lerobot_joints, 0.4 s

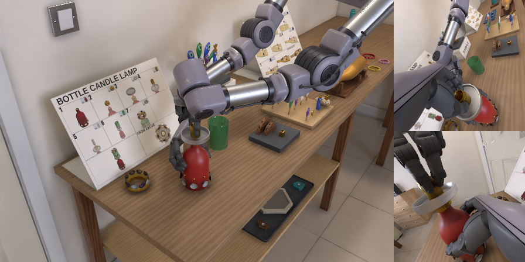R joints 33 -13 35 65 -49 -26, 561 91 90, -22 84 -50, 97 25 0, 73, tips 15 4 125, 25 91 126, 5 92 125, -15 90 122, -37 88 109. L joints 42 2 48 -143 100 76, 561 94 207, 0 1 -100, 28 96 1, 26, tips 16 -26 124, 22 -66 125, 5 -66 125, -11 -40 60, -27 -37 54. Torso joints 548. Base. Camera 851 900 742, -29 -79 -54, -94 35 -1
{"right_j1.pos": 33.3, "right_j2.pos": -12.8, "right_j3.pos": 35.4, "right_j4.pos": 64.6, "right_j5.pos": -48.5, "right_j6.pos": -26.3, "right_grip.pos": 76, "right_thumb_x.pos": 15.2, "right_thumb_y.pos": 3.7, "right_thumb_z.pos": 125.0, "right_index_x.pos": 24.5, "right_index_y.pos": 91.3, "right_index_z.pos": 125.7, "right_middle_x.pos": 5.0, "right_middle_y.pos": 92.3, "right_middle_z.pos": 125.2, "right_ring_x.pos": -14.6, "right_ring_y.pos": 89.7, "right_ring_z.pos": 121.7, "right_little_x.pos": -36.6, "right_little_y.pos": 87.6, "right_little_z.pos": 109.1, "left_j1.pos": 42.2, "left_j2.pos": 1.7, "left_j3.pos": 47.9, "left_j4.pos": -143.3, "left_j5.pos": 100.3, "left_j6.pos": 75.9, "left_grip.pos": 27, "left_thumb_x.pos": 16.2, "left_thumb_y.pos": -25.5, "left_thumb_z.pos": 124.3, "left_index_x.pos": 22.2, "left_index_y.pos": -66.1, "left_index_z.pos": 124.5, "left_middle_x.pos": 5.0, "left_middle_y.pos": -66.3, "left_middle_z.pos": 124.8, "left_ring_x.pos": -11.4, "left_ring_y.pos": -40.0, "left_ring_z.pos": 59.7, "left_little_x.pos": -27.1, "left_little_y.pos": -37.4, "left_little_z.pos": 54.1, "t1.pos": 547.8, "forward.pos": 0.0, "left.pos": 0.0, "turn_left.pos": 0.0}

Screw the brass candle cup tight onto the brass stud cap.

{"right_j1.pos": 33.3, "right_j2.pos": -12.8, "right_j3.pos": 35.4, "right_j4.pos": 64.6, "right_j5.pos": -48.7, "right_j6.pos": -26.1, "right_grip.pos": 61, "right_thumb_x.pos": 17.2, "right_thumb_y.pos": 33.0, "right_thumb_z.pos": 122.1, "right_index_x.pos": 24.5, "right_index_y.pos": 76.3, "right_index_z.pos": 125.7, "right_middle_x.pos": 4.0, "right_middle_y.pos": 82.4, "right_middle_z.pos": 124.5, "right_ring_x.pos": -15.6, "right_ring_y.pos": 85.3, "right_ring_z.pos": 121.8, "right_little_x.pos": -36.8, "right_little_y.pos": 87.6, "right_little_z.pos": 109.1, "left_j1.pos": 24.5, "left_j2.pos": 2.3, "left_j3.pos": 78.7, "left_j4.pos": -148.0, "left_j5.pos": 81.3, "left_j6.pos": 125.5, "left_grip.pos": 28, "left_thumb_x.pos": 15.3, "left_thumb_y.pos": -24.6, "left_thumb_z.pos": 124.6, "left_index_x.pos": 22.3, "left_index_y.pos": -67.1, "left_index_z.pos": 125.5, "left_middle_x.pos": 5.0, "left_middle_y.pos": -65.7, "left_middle_z.pos": 124.9, "left_ring_x.pos": -11.4, "left_ring_y.pos": -40.0, "left_ring_z.pos": 65.7, "left_little_x.pos": -27.1, "left_little_y.pos": -37.4, "left_little_z.pos": 59.1, "t1.pos": 548.0, "forward.pos": 0.0, "left.pos": 0.0, "turn_left.pos": 0.0}
